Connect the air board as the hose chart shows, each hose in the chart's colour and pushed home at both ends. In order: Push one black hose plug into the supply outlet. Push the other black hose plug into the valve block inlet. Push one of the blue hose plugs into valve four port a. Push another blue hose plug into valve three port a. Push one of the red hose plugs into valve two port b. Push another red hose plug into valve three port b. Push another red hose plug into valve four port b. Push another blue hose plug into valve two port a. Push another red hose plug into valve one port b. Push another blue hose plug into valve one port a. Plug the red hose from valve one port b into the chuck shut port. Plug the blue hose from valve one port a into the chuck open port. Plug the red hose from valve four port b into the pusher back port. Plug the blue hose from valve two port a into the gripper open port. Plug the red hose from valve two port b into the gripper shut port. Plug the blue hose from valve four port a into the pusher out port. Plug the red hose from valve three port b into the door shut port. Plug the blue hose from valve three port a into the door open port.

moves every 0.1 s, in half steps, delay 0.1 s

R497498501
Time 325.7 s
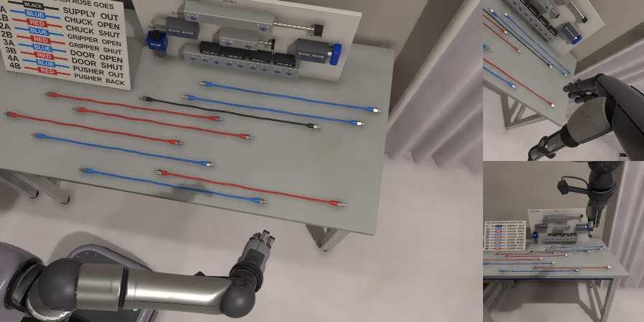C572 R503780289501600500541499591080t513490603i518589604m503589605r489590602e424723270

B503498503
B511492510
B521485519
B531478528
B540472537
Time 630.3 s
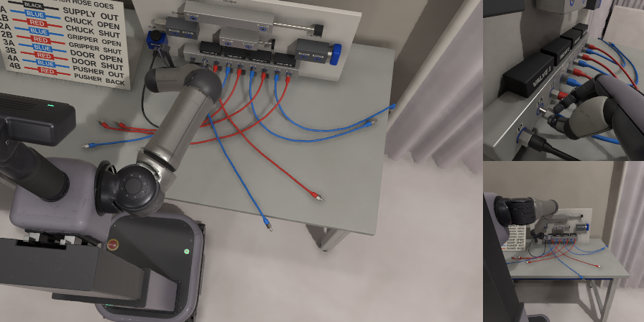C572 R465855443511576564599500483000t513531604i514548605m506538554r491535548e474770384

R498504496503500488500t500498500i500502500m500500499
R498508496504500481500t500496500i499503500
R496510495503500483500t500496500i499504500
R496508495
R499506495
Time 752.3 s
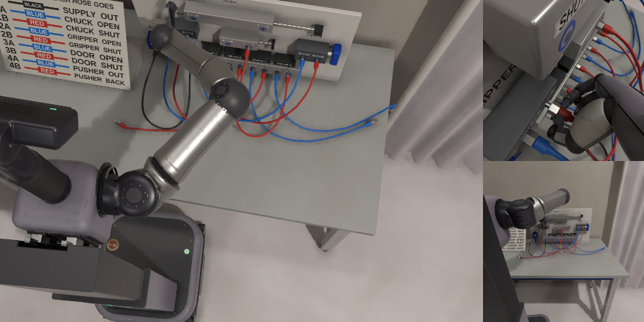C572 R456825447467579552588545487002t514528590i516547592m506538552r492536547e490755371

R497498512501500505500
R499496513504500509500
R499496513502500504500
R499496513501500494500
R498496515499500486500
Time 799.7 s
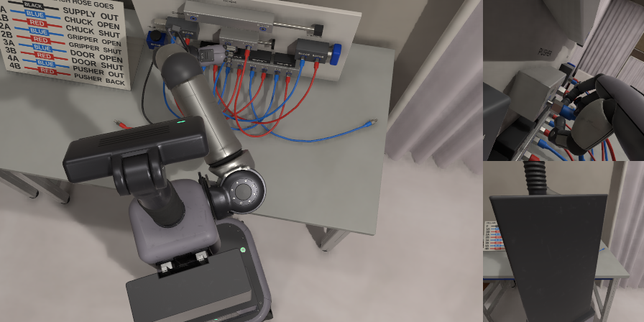C572 R487829441550577540586452484007t511525589i516551592m506538552r492536546e465750384

Rt502499501i498504499m500499507r500500506
Ri499500500m499500506r500499505
R501498498t501502500m499500506r500499504
R497494498496500502500t501501500m499501507
R492492498493502503500m500501505
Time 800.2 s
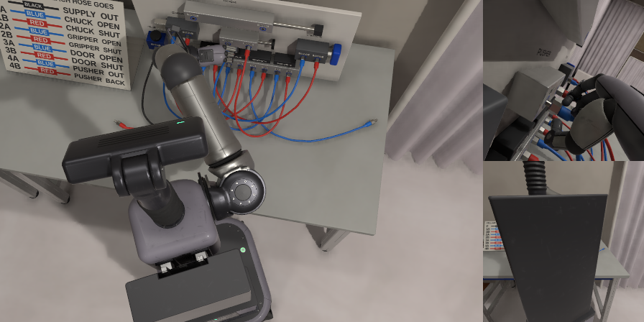C572 R487828441550577540586452484011t514522590i514556592m505536560r492534555e465750383

R494492499493502503500m500501505
hold
Rm500501500
Rt501504500i501495500m500500498
hold
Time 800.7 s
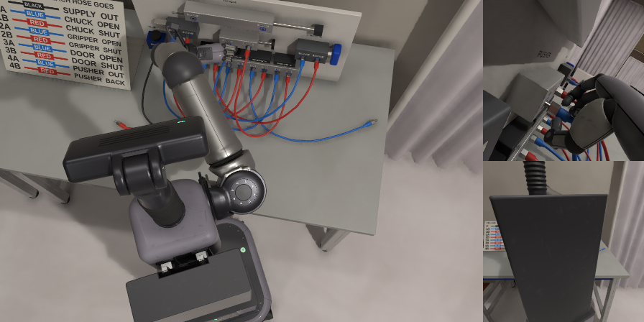C572 R486827441550579536587453485011t514523591i514556592m505537565r492534555e466749383

Rt500504500i500495500m500500498
Ri500495500m500500499
Rt500502500i501495500
Rt500497500i501494500
Rt500501499i500497498
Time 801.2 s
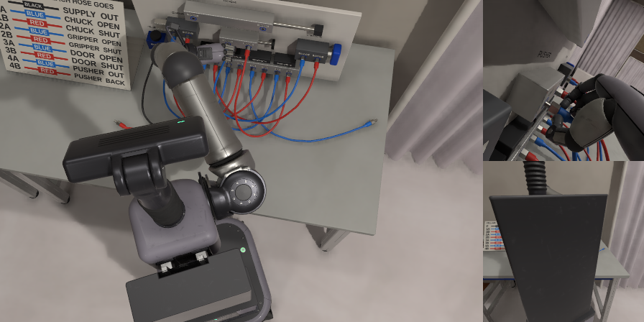C572 R486827441550579537587453485004t515527591i515549593m505537562r492534555e466749383

Rt501508495i502492494m500500498r500500498
Rt501514493i502489492m500500497
Rr500500498
Rt501515493i501486491m500500497r500500498
Rt502515492i500484490r500500498
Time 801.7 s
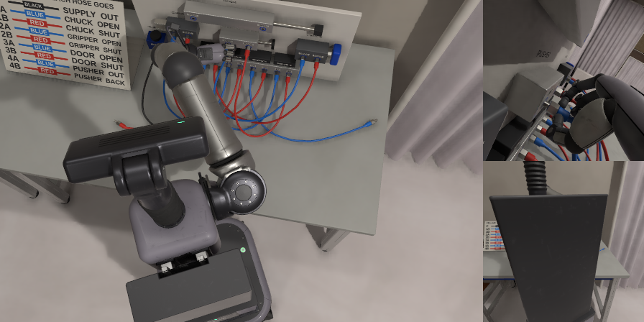C572 R486827441550579537587453484003t515527590i519549592m505537560r492534553e466749383

Rt502515492m500500497r500500498
Rr500500498
Ri503485490m500500497r500500498
hold
Rt503516491m500500498r500501498
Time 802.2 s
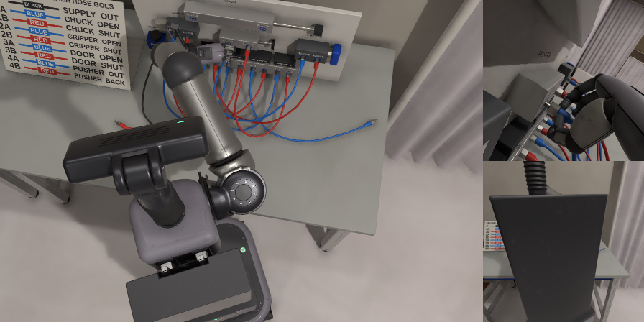C572 R486827441549579537587453485002t514527590i515548592m505537555r492534550e466749383

R500498500i504484489m500501498
R499498502t504517490r500501498
R500498504501500503500
R499498506r500501499
hold
R499496509501500498500
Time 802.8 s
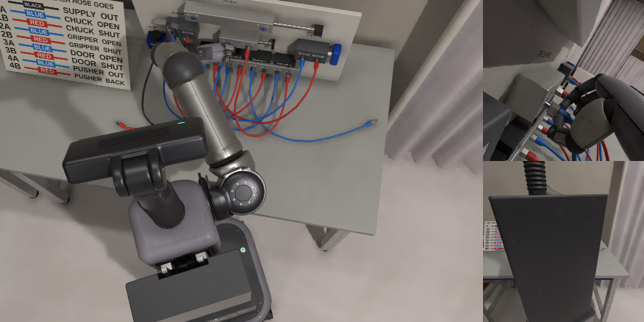C572 R486827441549579536587454485003t514528590i515548592m505538553r492536547e466749384

R498496511500500493500
R497496512501500491500
R497498512500500496500
R499498513502500504500
R501500514502500508500
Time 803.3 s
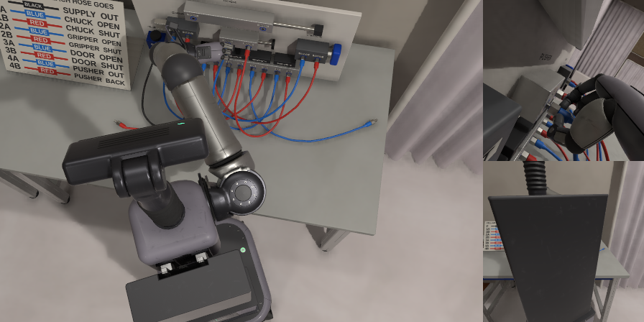C572 R486827442551578536586451484002t514528590i515548592m505538553r492536547e465751384

R501500514502500508500
R500500516
R500500516499498497500
R500500516
R499500513
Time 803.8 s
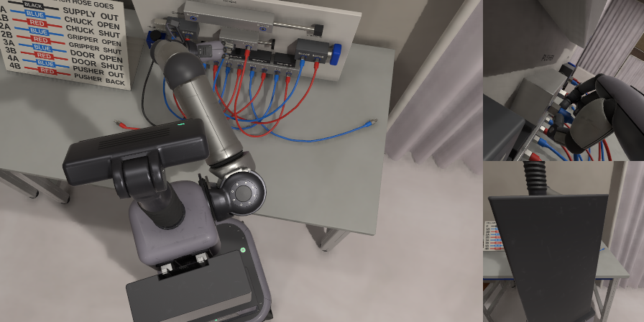C572 R486827443550579537587453484002t514528590i515548592m505538553r492536547e466751384

R498500511500500500500
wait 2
R499500513
R499502513499498497500
R501502514501498498500
R501502514500500500500
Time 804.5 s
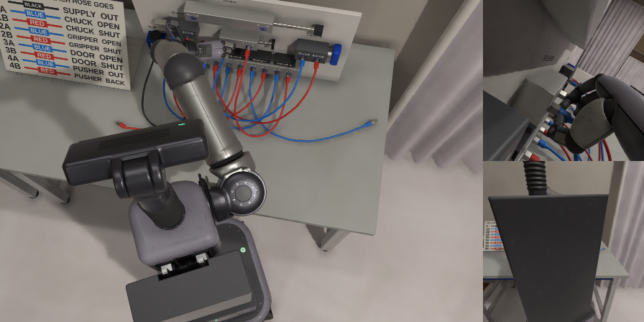C572 R486827443550579536586452485002t514528590i515549592m505538553r492536547e466751384

Rt504516492i504483488
hold
hold
R500502507
R501500498t503512494i503487491
R500500496t501504498i501495497
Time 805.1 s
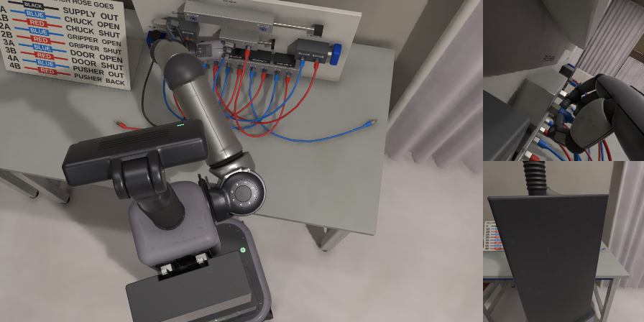C572 R486827443550579536587452484002t514528590i515548592m505538553r492536547e466751384

R500500493502498501500t500499500i500501500
R496494491505496503500t500498500i500502500e490486489
R494488487508494502500t499496500i499504500
R494482483511492504500t499496500i499504500
R497482477513490505500t500496500i499506499m500499504r500499504e504464486
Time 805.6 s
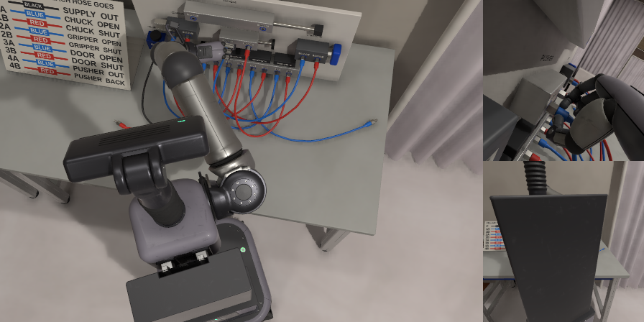C572 R485825441547578541588455485008t514524590i515552592m505538553r492536547e465747382

R499486474515490506500m500499506r500498505
R502490473513490505500t501499501m500499506r500498506e512470491
Ri500501500m500500505r500499504
R499496490r500500503
R500500496502500501500m500500502r500500502
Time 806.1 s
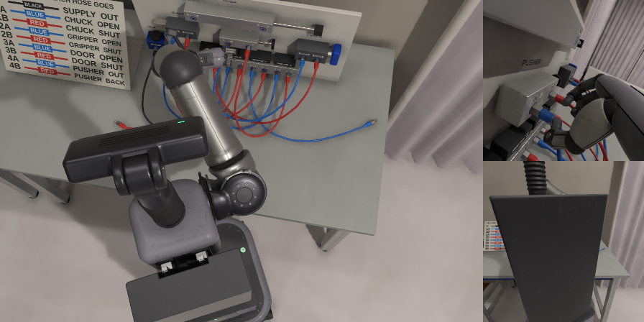C572 R485823437542576550590459487012t514522591i514557591m505537560r492534554e466741380

R499500497
Rm500500501
R498496496
R490486485501498505500
R481474473503496511500t500499500i500501500
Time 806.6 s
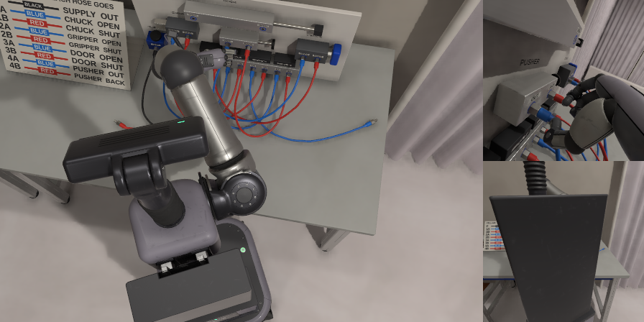C572 R485823437541576551591460487012t514522591i514557591m505537562r492534555e466740379

R468456455507494520500
R459446443508494526500
R444450441505488526500
R431464447505482524500
R417482460502474520500
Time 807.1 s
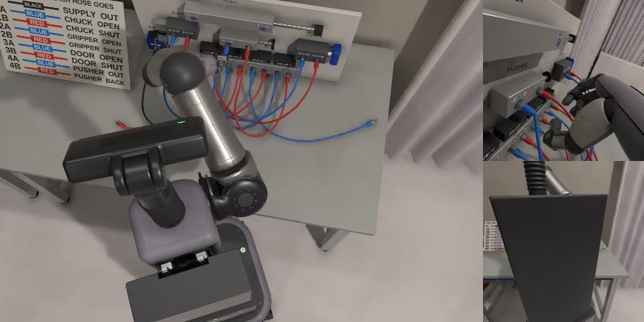C572 R474814426523579556597476493013t514521591i514558591m505537562r492534555e469726370

R408494466500470519500e498480476
R408502471500468519500e505488491
R410504472500466519500
R410502472500466519500
R406500470500466519500
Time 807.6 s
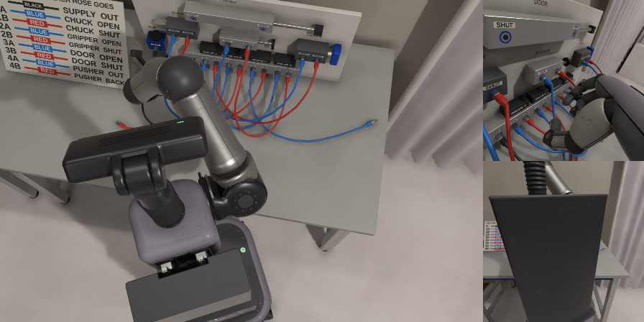C572 R454814420498580560598490517013t514521591i514558591m505537562r492534555e468723366

R406502470500468516500e492500490
R411510470499466513500e496510507
R420532471498466511500e491526523
R430552472499466506500e484540535
R437568469501466503500e474552536
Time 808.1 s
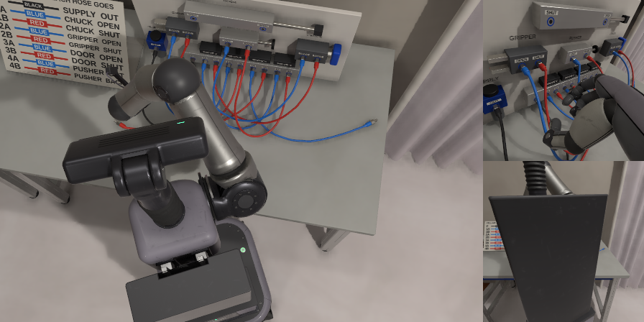C572 R435818414476579556591499541013t514521591i514558591m505537562r492534555e466726368

R440574469500464500500e475564541
R440576469500464500500e478572545
R439576470499464502500e483580548
R440576471501466503500e487586546
R440576471501466503500e488588539
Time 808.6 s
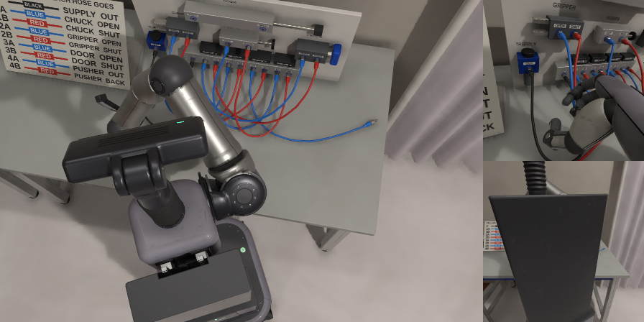C572 R421835407462579547577499563013t514521591i514558591m505537562r492534555e461742377

R442574472500466500500e485586529
R444574476500468500500e489588526
R453582481500472500500e495598525
R462590486500474500500e496600519
R468596488500476500500e499604513
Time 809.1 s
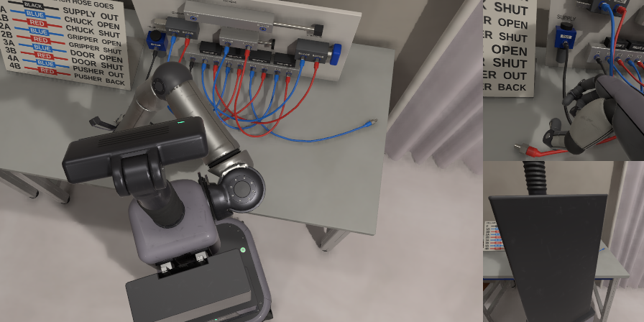C572 R409853402452579537561499579013t514521591i514558591m505537562r492534555e459763383

R471592490502478501500
R476576490501482503500e502584504
R482556491499488502500e508568502
R490534494500492500500
hold
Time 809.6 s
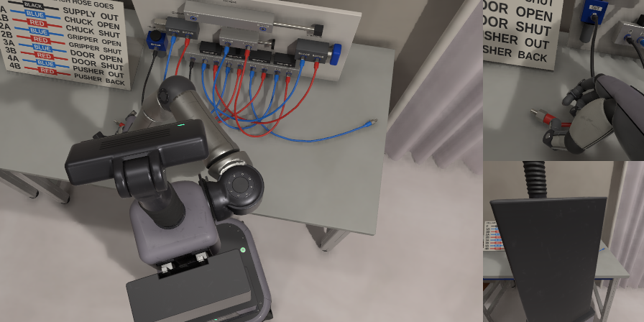C572 R403869401448579531550499586013t514521591i514558591m505537562r492534555e459780384

hold
R498498499500500500500
R500498500
R499500502
R491510507500504500500
R482520510e497532493
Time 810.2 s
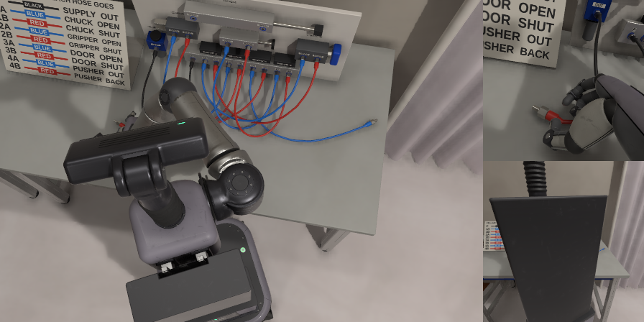C572 R403869401447579531550499586013t514521591i514558591m505537562r492534555e459781384

R480526509500504500500
R486524508e505540496
R492518502
R497512501
R498508499
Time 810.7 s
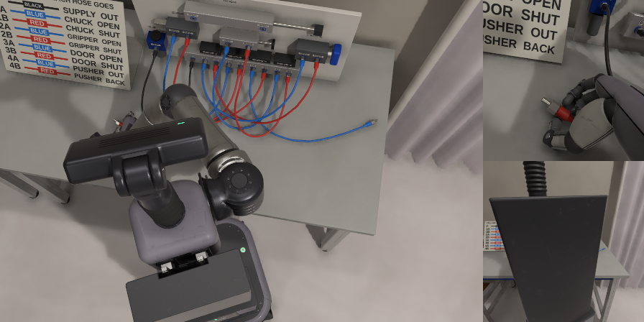C572 R400874403448579532552499585013t514521591i514558591m505537562r492534555e459788383

Rr500500501
hold
Rt500505500i500496500
Ri500495500
hold
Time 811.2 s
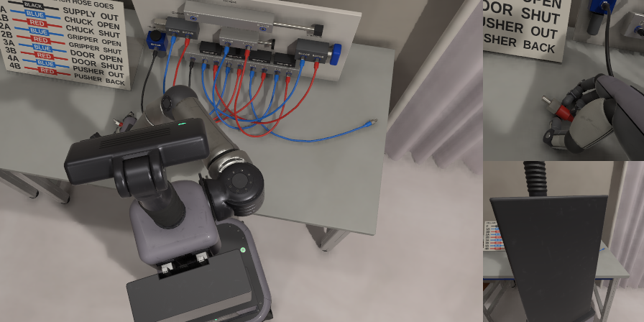C572 R400874403449580532552499585008t514525591i515554592m505537562r492534554e459788383

Ri501495500
Rt500501500i501495500
Rt500501500i501495500
Rt500502500i500499500
Rt500502498i500497498r500500501
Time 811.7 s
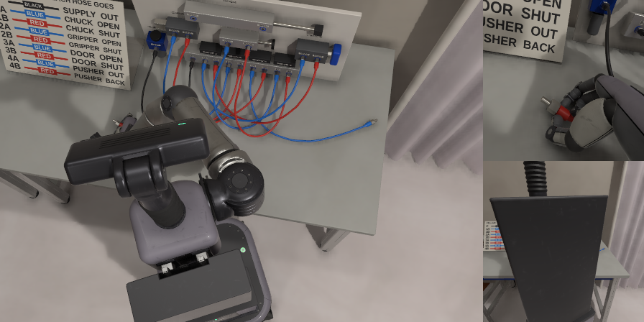C572 R400874403449580532552499585004t514527591i515550592m505537562r492534554e459788383

Rt501508496i501491496m500500498r500500499
Rt502512493i503487492m500500497r500500498
Rt502513493i503487492r500500498
Ri503487493m500500497r500500498
Rr500500498
